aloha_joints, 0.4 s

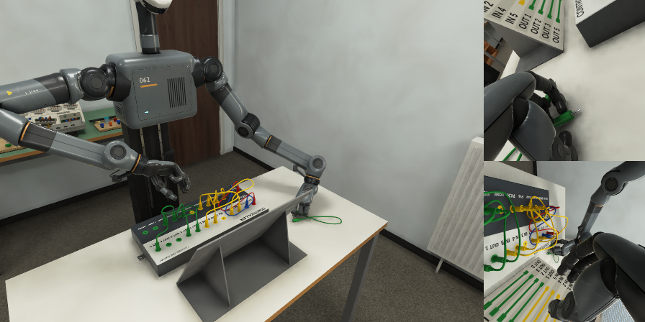R joints 16 91 -66 144 5 -5 -18, 380 -103 237, 70 25 -67, -34 94 0, 35, tips 16 21 124, 26 73 125, 6 73 125, -13 40 66. L joints 17 26 21 43 -124 79 71, 506 378 -1, 0 0 -100, -37 93 0, 11, tips 17 -27 107, 26 -66 109, 6 -44 75, -13 -40 66. Torso joints 797. Base. Camera 1104 -448 763, -68 57 -46, 63 77 2
[0.295, 0.448, 0.369, 0.749, -2.170, 1.375, 1.237, 0.12, 0.017, -0.027, 0.107, 0.026, -0.066, 0.109, 0.006, -0.044, 0.075, -0.013, -0.040, 0.066, 0.282, 1.590, -1.150, 2.509, 0.080, -0.088, -0.311, 0.37, 0.016, 0.021, 0.124, 0.026, 0.073, 0.125, 0.006, 0.073, 0.125, -0.013, 0.040, 0.066, 0.797, 0.000, 0.000, 0.000]

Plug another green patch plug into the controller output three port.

[0.304, 0.452, 0.371, 0.724, -2.170, 1.368, 1.221, 0.12, 0.017, -0.027, 0.107, 0.025, -0.066, 0.109, 0.006, -0.044, 0.075, -0.013, -0.040, 0.066, 0.290, 1.587, -1.157, 2.508, 0.083, -0.092, -0.312, 0.37, 0.016, 0.022, 0.124, 0.026, 0.072, 0.125, 0.006, 0.073, 0.125, -0.013, 0.040, 0.066, 0.796, 0.000, 0.000, 0.000]
